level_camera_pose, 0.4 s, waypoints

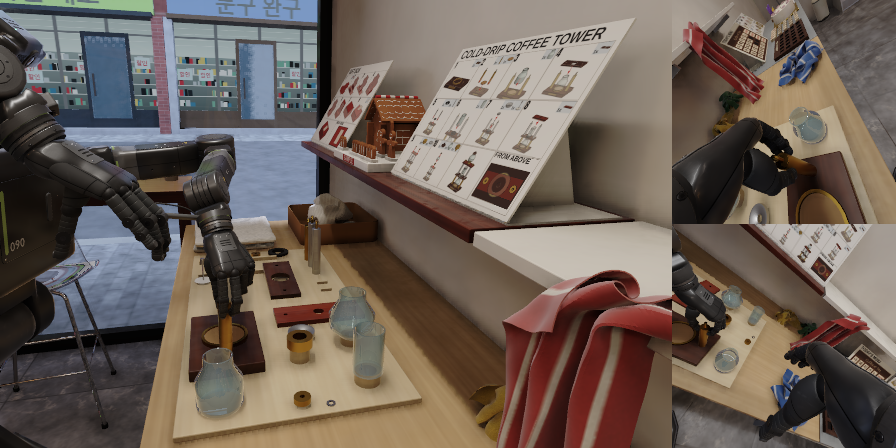R -276 187 531, 0 100 1, 99 0 16, 96, tips 15 -12 123, 21 106 124, 4 106 125, -13 107 122, -28 104 102. L -200 378 758, 0 100 1, -56 -1 83, 18, tips 16 -29 125, 24 -62 126, 6 -62 126, -10 -41 58, -21 -40 52. Base. Camera 1281, 1 27 96, 100 -2 0
R431547383500600501599500516096t500500500i500500500m500500500r500500500l500500500 L450595440500600501444499583018t500500500i500500500m500500500r500500500l500500500 B500500500

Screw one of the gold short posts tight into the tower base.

R431547383500600500599500516096 L450594439500600500502500600003t499488497i500506499m500506498r500499498l500499499
